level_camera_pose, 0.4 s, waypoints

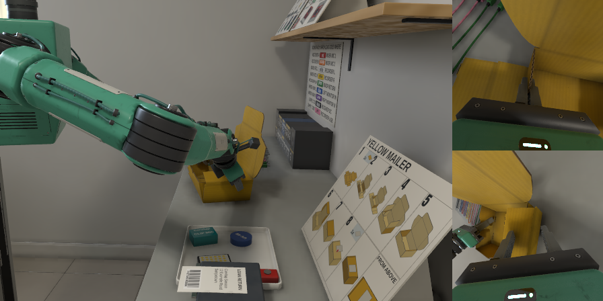R 37 377 1098, 24 70 67, 49 51 -70, 55. L -10 429 1338, 61 77 18, 27 1 -96, 2. Base. Camera 457, 1 25 97, 100 -3 0
R509594524524570567549551430055 L498607585561577518527501404002 B500500500

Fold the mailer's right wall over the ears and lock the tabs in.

R507594530536577552545535418038 L498610584562576517527500404000
